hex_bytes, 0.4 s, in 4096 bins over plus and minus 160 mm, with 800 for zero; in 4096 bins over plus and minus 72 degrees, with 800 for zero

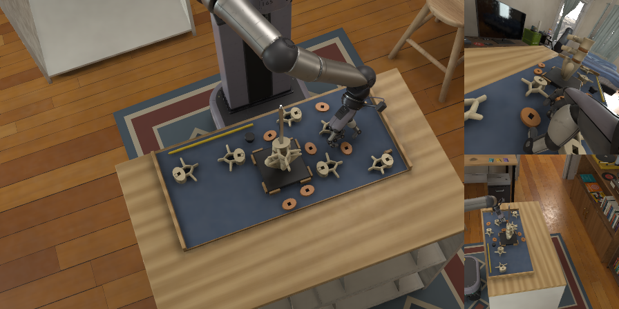R 207 1659 817, 21 89 -41, -89 0 -45, 30, tips 13 10 91, 13 69 92, 5 37 62, -9 34 55. Base. Camera 2475, -7 90 43, 100 7 0

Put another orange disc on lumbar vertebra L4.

7FF8048C9800800800BC780484E7EF80D7C27E78008007F2800800800800800800
